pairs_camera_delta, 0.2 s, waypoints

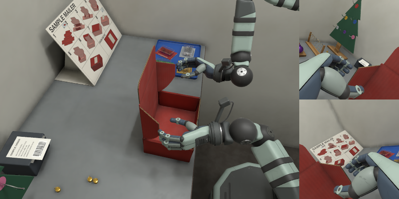R 114 -104 850, -96 29 2, -20 -72 66, 44, tips 12 11 105, 17 68 105, 4 67 106, -10 68 102. L 52 77 679, -76 -30 57, 62 -57 53, 43, tips 12 -12 105, 17 -68 105, 3 -67 105, -11 -68 102. Base. Camera 1504, 2 -68 -73

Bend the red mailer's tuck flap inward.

R: position x=+5 y=-3 z=+1 rotation rx=+0.1 ry=-0.5 rz=-0.4 grip=+1 thumb thumb_x=+0 thumb_y=+0 thumb_z=+0 index index_x=+0 index_y=+0 index_z=+0 middle middle_x=+0 middle_y=+0 middle_z=+0 ring ring_x=+0 ring_y=+1 ring_z=+0 | L: position x=+5 y=+2 z=-3 rotation rx=+0.1 ry=+0.1 rz=+0.8 grip=+2 thumb thumb_x=+0 thumb_y=+1 thumb_z=+0 index index_x=+0 index_y=+1 index_z=+0 middle middle_x=+0 middle_y=-1 middle_z=+0 ring ring_x=+0 ring_y=+0 ring_z=+0 | base forward=+0 left=+0 turn_left=+0.0
